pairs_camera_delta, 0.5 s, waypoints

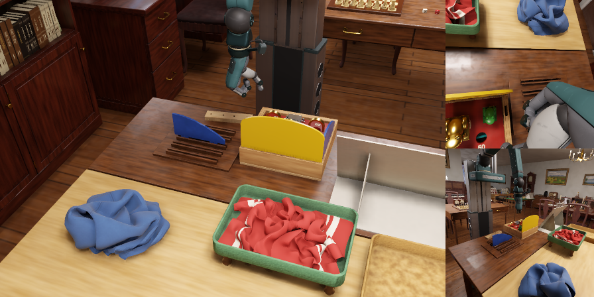R 90 -164 1402, 60 48 64, -72 67 17, 1, tips 16 21 124, 20 36 70, 6 36 70. Base. Camera 972, -5 -78 -62

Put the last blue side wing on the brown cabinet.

position x=-84 y=+21 z=+43 rotation rx=+2.6 ry=+45.3 rz=+35.6 grip=+1 thumb thumb_x=+0 thumb_y=+0 thumb_z=+0 index index_x=+0 index_y=+0 index_z=+0 | base forward=+0 left=+0 turn_left=+0.0
